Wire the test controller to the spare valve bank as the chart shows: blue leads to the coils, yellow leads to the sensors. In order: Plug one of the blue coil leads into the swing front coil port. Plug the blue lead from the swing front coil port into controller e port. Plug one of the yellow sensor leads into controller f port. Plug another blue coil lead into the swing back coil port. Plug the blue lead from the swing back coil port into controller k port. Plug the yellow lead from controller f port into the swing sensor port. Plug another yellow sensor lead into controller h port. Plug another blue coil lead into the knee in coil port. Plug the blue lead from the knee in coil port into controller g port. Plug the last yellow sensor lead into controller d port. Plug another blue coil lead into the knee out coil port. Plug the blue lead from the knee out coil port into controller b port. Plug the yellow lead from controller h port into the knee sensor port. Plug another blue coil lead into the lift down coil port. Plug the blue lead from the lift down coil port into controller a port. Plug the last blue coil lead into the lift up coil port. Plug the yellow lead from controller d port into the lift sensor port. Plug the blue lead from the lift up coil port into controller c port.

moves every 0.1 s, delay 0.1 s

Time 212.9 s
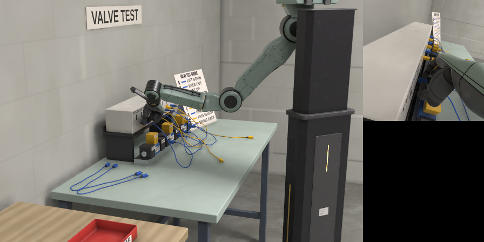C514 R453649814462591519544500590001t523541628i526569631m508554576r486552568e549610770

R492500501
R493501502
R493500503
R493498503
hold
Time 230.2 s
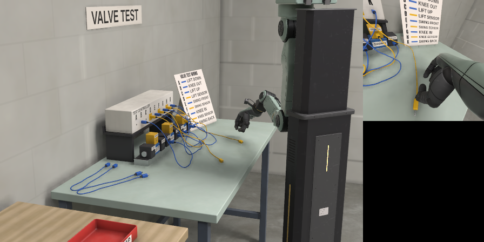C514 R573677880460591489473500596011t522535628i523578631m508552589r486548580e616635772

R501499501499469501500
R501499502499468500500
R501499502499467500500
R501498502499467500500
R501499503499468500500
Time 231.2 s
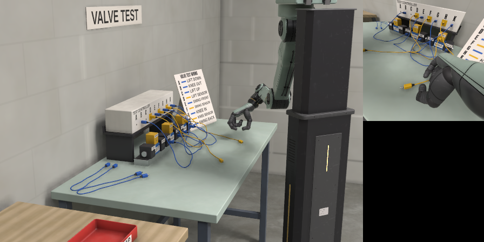C514 R575677881497590457400500506011t522535628i523578631m508552589r486548580e613620821

R500509497499480500500
R500510496500487499500
R501510496500494499500
R501506497
hold
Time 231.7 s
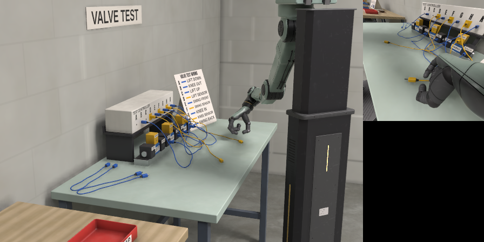C514 R576682879509590457402500479011t522535628i523578631m508552589r486548580e609611833

R500500500501500500500
hold
hold
R499502492500499500500
R498505485
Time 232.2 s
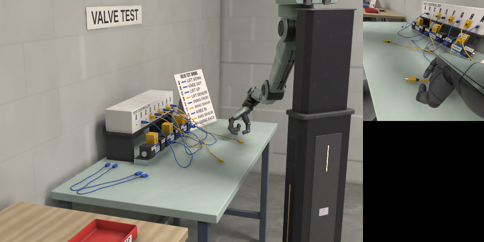C514 R576682879509590458402500479011t522535628i523578631m508552589r486548580e609611832

R497509481501499500500
R497511482501499500500
R499513486501499500500
R500513492
R500512497
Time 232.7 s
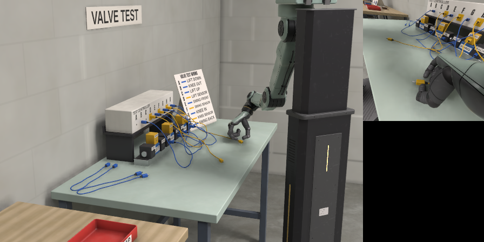C514 R574688870510591460403501477011t522535628i523578631m508552589r486548580e609618823

R500510499
R499506500
hold
hold
Rt499500501
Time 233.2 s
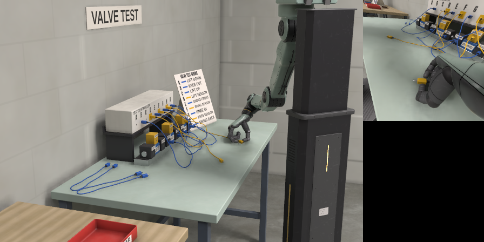C514 R574691870510591460403500477011t523535628i524577630m508552589r486548580e609618823

hold
hold
Rt499503501i500497501
Rt499505500i500496500
Ri500495500
Ri500495500
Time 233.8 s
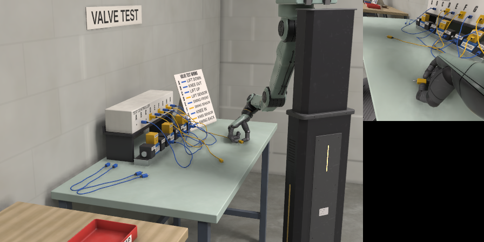C514 R574691870510591460403501477006t523538628i524574630m508552589r486548580e609618823

hold
Rt499501501i500496501
Rt500500499i501497499
Rt501508496i502491495m500500497r500500497
R501501499t501515492i503486491m500500496r500500496
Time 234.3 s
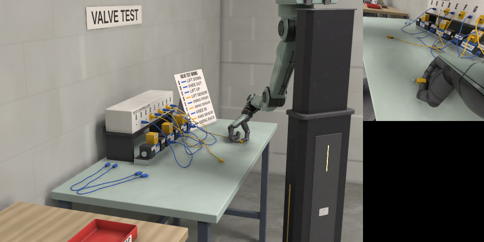C514 R574691870510591460403500477003t523539628i525570630m508552589r486548579e609618823

R500492499t501516493i503486492m500500496
R498481500500501500500i503485492m500500496r500500497
R493469500500506501500t500511495i499489495m500500496r500500497
R488462499500512501500t500508497i496492497m500500496r500500497
R480466499501518502500t501510496i500490495m500500496r500501497
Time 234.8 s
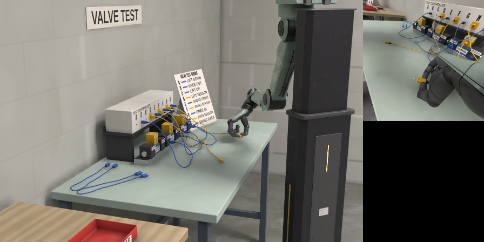C514 R572681870507591459401500483001t522541628i525569630m508553582r486548574e609620820

R471475499501525502500t502512494i502488493m500500496r500501497
R466486498501530502500t502514493i503487492m500500497r500501497
R464495497502532502500t502516492i503485491m500501497r500501497
R464502496503532502500t502517491i503483490
R464505495503532501500t502517491r500502498
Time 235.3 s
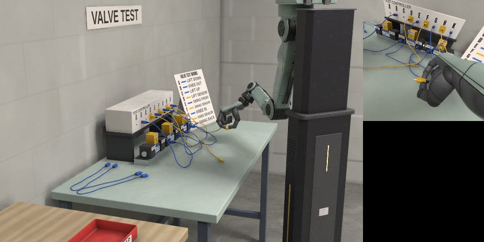C514 R554671870485593465406497534001t523541628i528568630m508553576r486550569e610628802

R464506495503532501500t502519490i500482489
R465507494503530501500
R467506493503528501500
R470503493503525500500
R472501492503523500500
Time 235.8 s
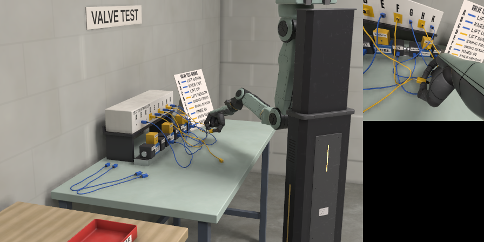C514 R535675867470594482438495579001t522541628i526569631m508554576r486552567e610634781

R473498491502521500500
R474496489501519500500
R474491487501519500500
R475488484500518501500
R475485481499518501500
